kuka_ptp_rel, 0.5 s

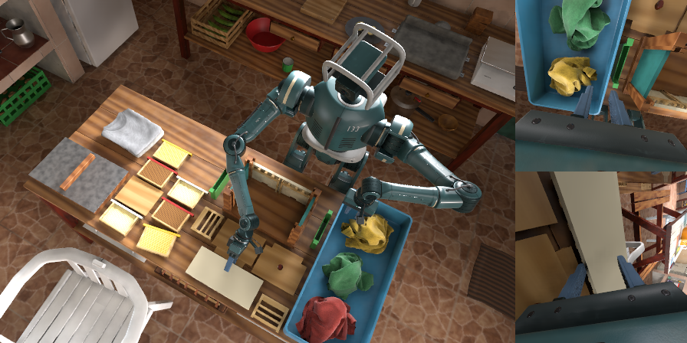R joints 72 20 -97 63 -141 47 -21, 683 -126 49, 67 0 -74, 74 -1 67, 58. L joints 119 56 -106 128 -72 87 69, 341 200 271, 0 -1 -100, 0 -100 1, 30. Torso joints 425. Base. Camera 1019 79 1548, -45 -19 -88, -48 87 6

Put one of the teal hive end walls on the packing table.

R: PTP_REL {A1 4.58, A2 5.58, A3 1.51, A4 12.73, A5 1.51, A6 7.94, A7 1.30}
L: PTP_REL {A1 -0.05, A2 -0.02, A3 -0.02, A4 -0.13, A5 0.00, A6 0.01, A7 -0.11}
